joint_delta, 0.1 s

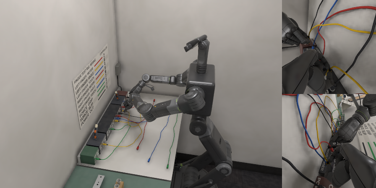R joints 25 39 -19 75 88 -58 -110, 549 -299 56, 62 5 -78, 0 100 7, 0, tips 17 39 106, 18 60 108, 6 45 62, -10 43 56, -22 42 51. L joints 60 -5 -83 54 41 -42 -37, 563 -139 37, 61 19 -77, 0 97 24, 1, tips 16 -35 107, 18 -57 109, 7 -45 62, -10 -44 55, -22 -42 50. Torso joints 365. Base. Camera 14 1551 1296, 20 -83 -53, -97 -23 -1

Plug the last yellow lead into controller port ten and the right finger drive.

R499500499504498501504501t503520486i504480487m500500500r500500500l501499501 L500504500506499498502499t501489494i502511493m500501501r499500500l500500500 B500500500
